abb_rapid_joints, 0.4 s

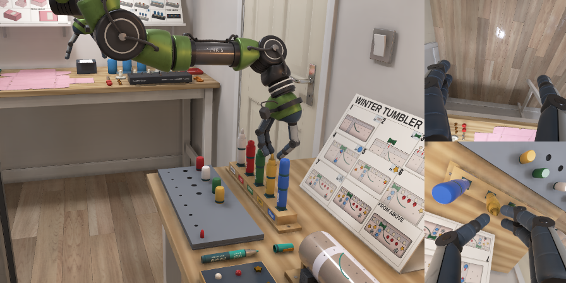R joints 3 18 70 -29 -71 -118, 590 -281 138, -7 11 -99, -49 86 13, 15, tips 0 -17 145, 12 16 146, -12 15 146. L joints 65 32 64 -38 -110 -74, 253 741 238, 0 0 -100, -100 0 0, 126, tips 0 75 145, 12 -74 147, -12 -74 147. Torso joints 841. Base. Camera 72 -1178 519, 34 88 -33, 93 -36 2
T_ROB_R: MoveAbsJ [2.9,17.5,70.1,-28.8,-71.3,-117.7], vmax, fine, tool0;
T_ROB_R: g_MoveTo 15.4;
T_ROB_R: Set_thumb [0.0,-16.7,145.2];
T_ROB_R: Set_index [11.5,16.2,146.3];
T_ROB_R: Set_middle [-11.5,15.5,146.4];
T_ROB_L: MoveAbsJ [65.0,31.5,63.9,-38.3,-110.1,-73.9], vmax, fine, tool0;
T_ROB_L: g_MoveTo 126.1;
T_ROB_L: Set_thumb [0.0,75.2,145.4];
T_ROB_L: Set_index [11.5,-74.1,146.5];
T_ROB_L: Set_middle [-11.5,-74.1,146.5];
Set_torso [841.5];
Set_base [0.0,0.0,0.0];

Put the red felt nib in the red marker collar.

T_ROB_R: MoveAbsJ [4.2,13.5,80.2,-27.5,-76.2,-121.8], vmax, fine, tool0;
T_ROB_R: g_MoveTo 15.3;
T_ROB_R: Set_thumb [0.0,-16.6,145.2];
T_ROB_R: Set_index [11.5,16.5,146.3];
T_ROB_R: Set_middle [-11.5,15.0,145.8];
T_ROB_L: MoveAbsJ [65.1,31.5,64.1,-38.3,-110.1,-74.0], vmax, fine, tool0;
Set_base [0.2,0.1,0.0];
